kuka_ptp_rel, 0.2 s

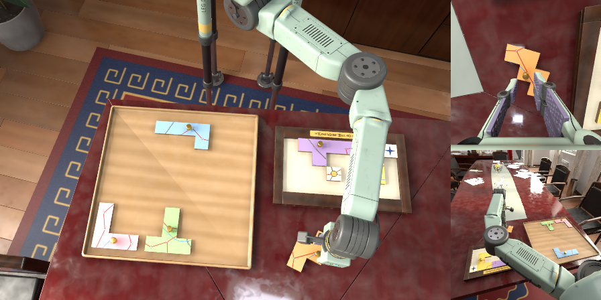R joints -49 98 89 63 83 95 85, 841 191 79, 0 0 -100, -99 17 0, 30. Torso joints 580. Base. Camera 958 -44 1050, -36 -1 -93, -3 100 0

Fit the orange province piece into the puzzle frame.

PTP_REL {A1 -0.07, A2 -0.60, A3 0.40, A4 0.29, A5 0.36, A6 -0.65, A7 -0.14}
